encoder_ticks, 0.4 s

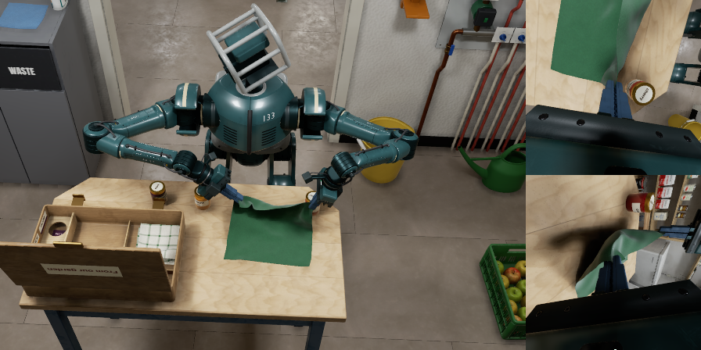R joints 102 56 -94 131 106 -37 -112, 364 -27 110, 14 79 -60, -14 62 78, 2. L joints 100 62 -77 112 116 -93 -37, 391 208 124, -3 -34 -94, -100 5 2, 2. Torso joints 254. Base. Camera 1552 27 1586, -66 1 -75, -2 100 3
3214,2685,980,3537,3253,1622,771,2,3181,2749,1176,3321,3371,986,1627,2,254,0,0,2048

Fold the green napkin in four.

3207,2680,988,3537,3275,1604,735,0,3180,2764,1181,3344,3370,993,1635,0,254,0,0,2048
